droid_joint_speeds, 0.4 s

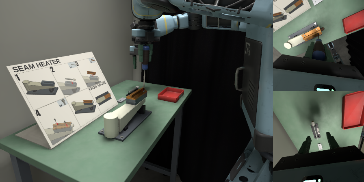R joints 103 36 -111 60 -77 78 -62, 578 -337 1009, -1 0 -100, -99 10 1, 52. L joints 109 -5 -98 66 -76 86 25, 461 -83 1106, 1 0 -100, -70 -71 -1, 29. Torso joints 519. Base. Camera 206 681 1239, 34 -88 -33, -93 -36 1

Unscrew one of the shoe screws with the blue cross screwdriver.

[0.00, 0.00, 0.00, 0.00, 0.00, 0.00, 0.00, 0.52, 0.07, -0.01, -0.10, 0.01, 0.11, -0.09, 1.93, 1.00, 0.000, 0.000, 0.000, 0.000]
